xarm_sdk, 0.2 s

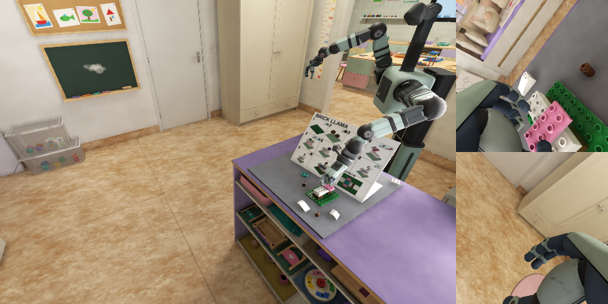R 523 -302 333, 0 0 -100, 50 -87 0, 47, tips 13 9 104, 20 69 105, 5 69 105, -8 34 55. L 455 598 75, 0 0 -100, -73 -68 0, 27, tips 13 -12 90, 13 -67 91, 6 -37 63, -8 -34 55. Base. Camera 702 1430 752, 22 -81 -55, -97 -24 -3
right.set_servo_cartesian([522.8, -302.2, 332.7, 179.9, 0.3, 29.7])
right.set_gripper_position(494)
right.move_thumb(12.5, 9.4, 104.2)
right.move_index(19.8, 68.9, 105.4)
right.move_middle(5.2, 68.9, 104.9)
right.move_ring(-8.5, 34.0, 55.3)
left.set_servo_cartesian([455.0, 597.6, 75.0, 179.9, 0.2, -47.2])
left.set_gripper_position(286)
left.move_thumb(12.6, -11.9, 90.3)
left.move_index(13.1, -66.5, 91.5)
left.move_middle(5.5, -36.7, 62.5)
left.move_ring(-8.4, -33.9, 55.3)
base.move(0.0, 0.0, 0.0)

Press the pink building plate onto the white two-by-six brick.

right.set_servo_cartesian([522.2, -301.6, 333.2, 179.9, 0.3, 29.7])
right.set_gripper_position(500)
right.move_thumb(12.6, 9.5, 104.3)
right.move_index(19.7, 69.0, 105.4)
right.move_middle(5.1, 69.4, 104.8)
left.set_servo_cartesian([454.7, 598.1, 75.0, 179.8, 0.1, -47.2])
left.move_thumb(12.5, -11.8, 90.3)
left.move_index(13.0, -67.1, 91.4)
left.move_middle(5.5, -36.7, 62.7)
left.move_ring(-8.4, -34.3, 55.6)
base.move(0.0, 0.1, 0.0)
